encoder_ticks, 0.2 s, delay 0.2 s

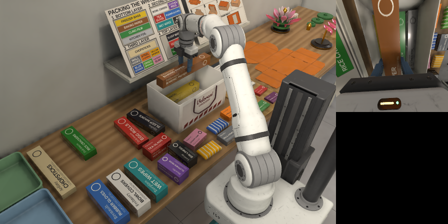R joints 117 42 68 0 71 65, -239 -583 232, 1 0 -100, 3 100 0, 44. Torso joints 481. Base. Camera 657 221 986, -53 -54 -65, -72 70 0
3382,2523,2821,2051,2851,2782,44,481,0,0,2048

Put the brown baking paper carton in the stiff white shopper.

3379,2560,2864,2051,2770,2784,36,481,0,0,2048
